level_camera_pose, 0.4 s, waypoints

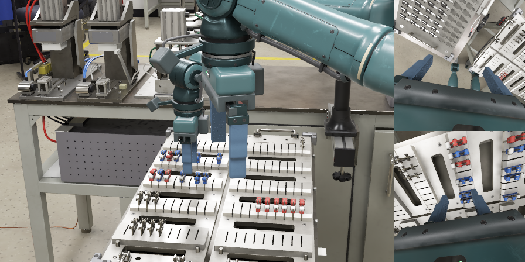R -29 564 1242, 0 100 0, 17 0 99, 50. L 33 314 731, 0 100 0, -16 0 99, 110. Base. Camera 1432, -1 37 93, 100 2 0
R493641561500600500517500599050 L508579433500600500484500599110 B500500500

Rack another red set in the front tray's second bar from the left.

R480648567500600500517500599050
